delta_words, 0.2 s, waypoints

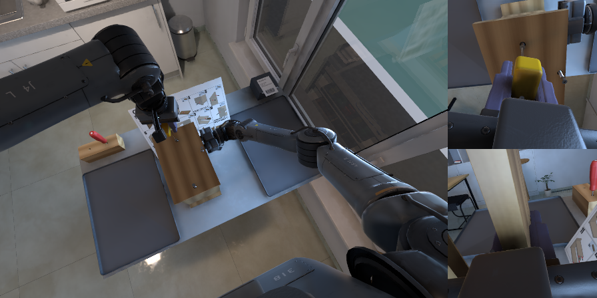R -149 742 258, -91 0 -41, -41 0 91, 20. L -166 524 251, 0 100 0, 100 0 9, 26. Base. Camera 963, 0 94 33, 100 0 0

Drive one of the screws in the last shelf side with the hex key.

R right 0 tipaway 0 close 20 L down 3 near 1 tipaway 0 close 26 B500500500
